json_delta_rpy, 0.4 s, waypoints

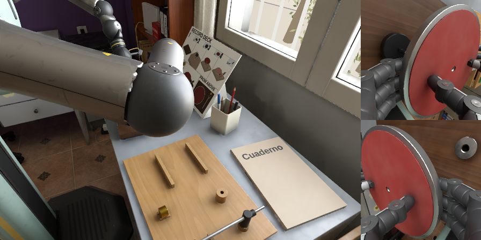R 447 -5 137, -6 63 -78, 6 -77 -63, 24, tips 0 -17 144, 23 23 146, 0 24 146, -23 24 146. L 433 146 137, 5 -63 -78, 7 -77 63, 23, tips 0 18 144, 23 -22 146, 0 -23 146, -23 -23 146. Base. Camera 260 -687 592, 34 70 -63, 90 -44 0

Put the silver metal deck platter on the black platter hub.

{"right": {"position": {"x": 18.6, "y": 63.0, "z": -7.8}, "rotation": {"roll": -2.2, "pitch": -0.6, "yaw": 0.8}, "grip": 0.07, "thumb": {"thumb_x": 0.0, "thumb_y": 7.4, "thumb_z": -2.2}, "index": {"index_x": 0.0, "index_y": -9.5, "index_z": -3.0}, "middle": {"middle_x": 0.0, "middle_y": -8.6, "middle_z": -2.6}, "ring": {"ring_x": 0.0, "ring_y": -8.8, "ring_z": -2.4}}, "left": {"position": {"x": 16.1, "y": 64.3, "z": -7.0}, "rotation": {"roll": 0.9, "pitch": 0.0, "yaw": 1.2}, "grip": 0.07, "thumb": {"thumb_x": 0.0, "thumb_y": -8.3, "thumb_z": -2.5}, "index": {"index_x": 0.0, "index_y": 9.9, "index_z": -3.0}, "middle": {"middle_x": 0.0, "middle_y": 7.0, "middle_z": -1.9}, "ring": {"ring_x": 0.0, "ring_y": 9.5, "ring_z": -2.9}}}
